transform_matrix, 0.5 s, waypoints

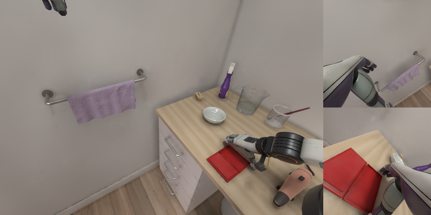R 242 -496 791, -1 -14 -99, 100 -4 0, 93, tips 15 -22 116, 21 116 112, 4 117 115, -12 118 112, -29 113 89. L 572 -40 1307, 0 0 -100, -100 0 0, 93, tips 15 10 122, 21 -103 119, 4 -105 123, -13 -106 119, -28 -102 98. Camera 121 -43 1326, 67 -39 -63, -50 -86 0
right matrix: 0.043 0.999 -0.007 0.242 0.989 -0.044 -0.141 -0.496 -0.141 -0.001 -0.990 0.791; gripper: 0.093; thumb: 0.015 -0.022 0.116; index: 0.021 0.116 0.112; middle: 0.004 0.117 0.115; ring: -0.012 0.118 0.112; little: -0.029 0.113 0.089
left matrix: -0.001 -1.000 -0.001 0.572 -1.000 0.001 0.000 -0.040 0.000 0.001 -1.000 1.307; gripper: 0.093; thumb: 0.015 0.010 0.122; index: 0.021 -0.103 0.119; middle: 0.004 -0.105 0.123; ring: -0.013 -0.106 0.119; little: -0.028 -0.102 0.098

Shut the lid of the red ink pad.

right matrix: 0.043 0.999 -0.007 0.242 0.989 -0.044 -0.140 -0.496 -0.141 -0.001 -0.990 0.781; thumb: 0.015 -0.022 0.115; little: -0.029 0.113 0.090
left matrix: -0.001 -1.000 -0.001 0.573 -1.000 0.001 0.000 -0.040 0.000 0.001 -1.000 1.307
